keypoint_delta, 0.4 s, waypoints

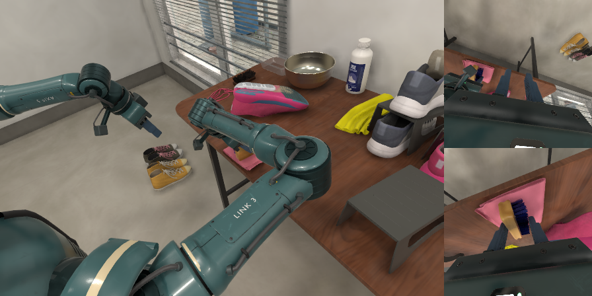R -15 531 601, 43 84 33, -50 -8 86, 44. L -268 425 588, 27 93 26, -70 0 72, 29. Camera 579, -11 66 74, 99 16 0

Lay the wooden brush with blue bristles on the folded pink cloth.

R501501500508502487493499513 L500500500
